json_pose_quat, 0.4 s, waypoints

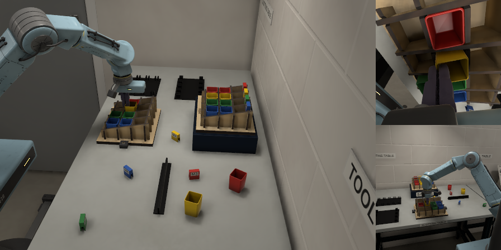R 513 322 87, 3 -1 -100, 100 -1 3, 2. Base. Camera 782 -785 731, -2 83 -55, 100 4 2
{"arm": {"position": [0.513, 0.322, 0.087], "rotation": [0.012, 0.711, 0.703, 0.007], "gripper": 0.002}, "base": [0.000, 0.000, 0.000]}

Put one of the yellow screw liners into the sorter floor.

{"arm": {"position": [0.513, 0.322, 0.069], "rotation": [0.013, 0.711, 0.703, 0.007], "gripper": 0.000}}
